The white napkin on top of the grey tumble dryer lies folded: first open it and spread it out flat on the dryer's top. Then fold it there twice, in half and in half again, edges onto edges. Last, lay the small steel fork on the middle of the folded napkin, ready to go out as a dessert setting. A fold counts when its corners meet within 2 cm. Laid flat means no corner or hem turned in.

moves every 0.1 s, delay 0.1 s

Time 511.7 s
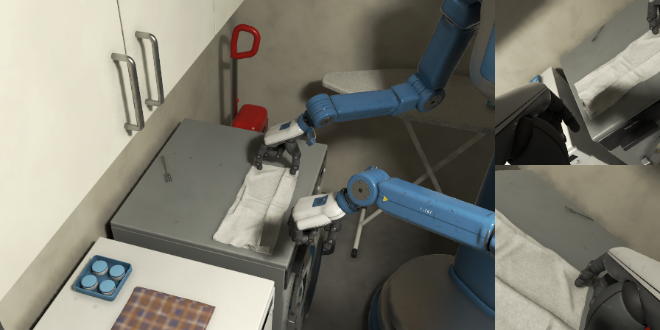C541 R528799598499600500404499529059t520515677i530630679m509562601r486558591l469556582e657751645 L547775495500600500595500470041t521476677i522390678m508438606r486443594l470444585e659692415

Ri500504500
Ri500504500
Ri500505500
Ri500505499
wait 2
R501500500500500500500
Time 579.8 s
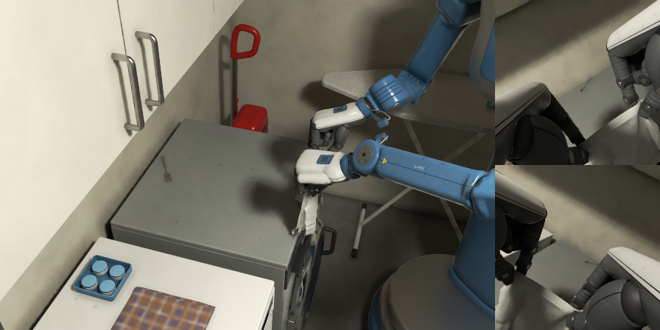C541 R556755555478596484403480517000t518554677i524572678m509564589r486562579l469560572e648748652 L547756526489596524589520460000t518447677i524427678m509436589r486439579l469440571e643664415

R509514498t506532488i506470487 L509514497t506469489i505529487
R508515498 L508516498t505476492i504523491m500500499
R506515499t505526491i504477490m500501499 L506515498t504483495i502516494
R504509500t505522493i504481493 L504509499
R502502500t504525492i503478491
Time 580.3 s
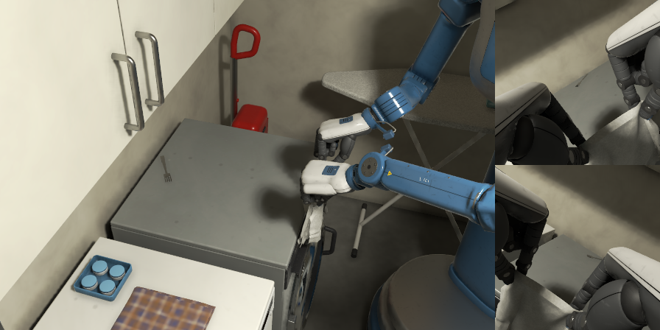C541 R561764553478596486404481518000t519553678i524572678m509564589r486562579l469560572e654748653 L551764524490596524589520459000t518448678i524428678m509436588r486439579l469440571e646671414

Rt503527490i501475489
Rt502521493i497483493
Rt503518495i497487495
Lm500500501
Lt504480494i502516494
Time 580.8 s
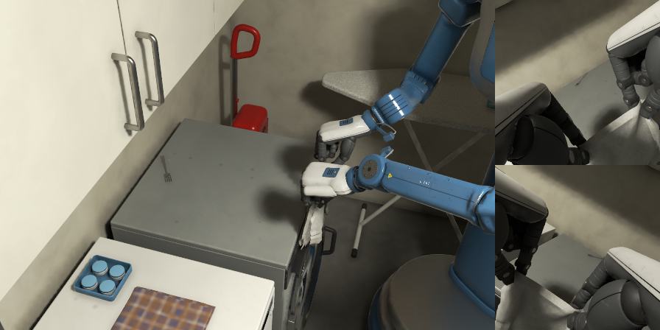C541 R561765553478596485404481518000t516554677i524572678m509565588r486562579l469560572e654748653 L551765524490596525589520459000t518448678i524428678m509436588r486439579l469440571e647671414

Lt504481495i502515495
Rt506517495
Rt506518494i502483493m500499501 Lt505480494i503516494
Rt506517495i502484494 Lt504482494i502516494
hold
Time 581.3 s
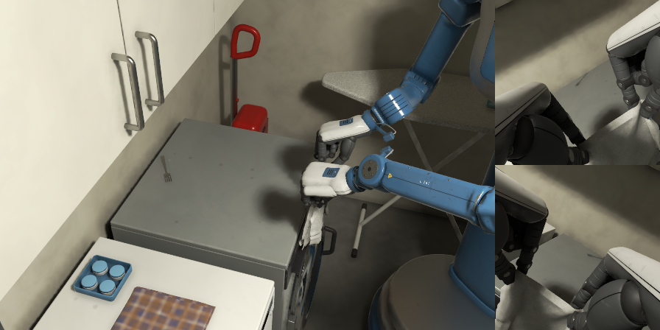C541 R561765553478596485404481518000t516554677i524573678m509564588r486562579l469560572e654748653 L551765524490596525589520459000t518447678i524427678m509436589r486439579l469440571e647671414

Rt507519494i503481493 Lt504480494i503519493
Rt507522493i504478492 Lt505477492i504522491
Rt507525491i504476490 Lt505474491i504524490
Rt507527491i504475490 Lt506473490i505525489
Rt506529490i502475489 Lt505472490i503527489
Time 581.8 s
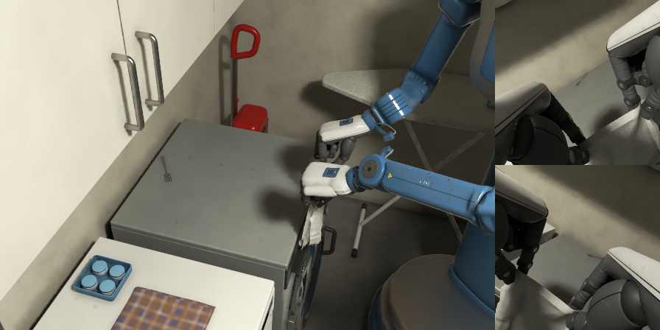C541 R561765553478596485404481518000t518553678i528570678m509564589r486562579l469560572e654748653 L551765524490596524589520459000t520447678i527427679m509436589r486439579l469440571e647671414

Rt505523493i500482493m500501499 Lt504478493i501521492m500500499
Rt506519494i501485494 Lt505482494i503517493
Rt506518494 Lt504481494i502515494
Rt506518495i501486495 Lt504482495i502516494
Lt504483495
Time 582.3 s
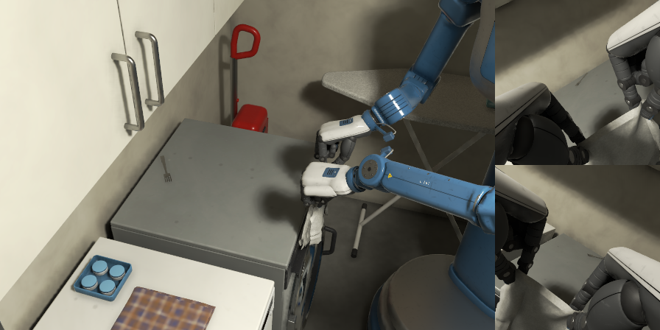C541 R561765553478596485404481518000t516552677i524571678m509565588r486562579l469560572e654748653 L551765524490596525589520459000t518446677i525426679m509436588r486439579l469440571e647671414

Rt507521494i503483494m500499501 Lt504480494i502520493m500500501
Rt506518495i502485495 Lt504483495i502517494
hold
hold
hold
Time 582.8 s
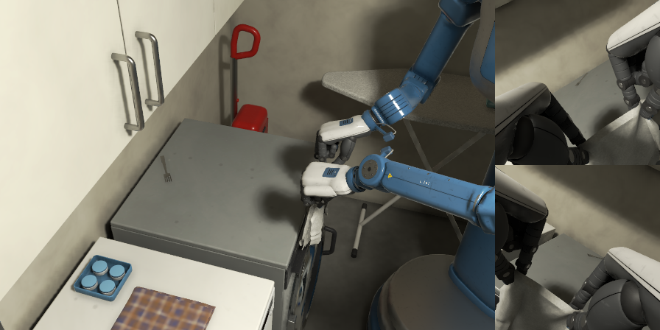C541 R561765553478596485404481518000t517553678i525571678m509564589r486562579l469560572e654748653 L551765524490596525589520459000t518448678i524428678m509436589r486439579l469440571e647671414

hold
hold
hold
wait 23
R495501502 L495500501e491493505
R489503504500501501500 L489501503e487493509
